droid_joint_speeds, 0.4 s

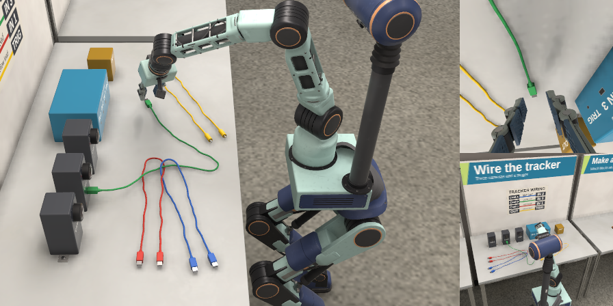R joints -40 19 -52 105 -17 45 67, 535 -163 941, 24 -49 -84, 90 43 1, 36. Torso joints 191. Base. Camera 365 1360 1988, -4 -76 -65, -100 4 2

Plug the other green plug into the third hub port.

[0.13, 0.07, 0.02, -0.01, 0.08, -0.04, -0.04, 0.74, 0.000, 0.000, 0.000, 0.000]
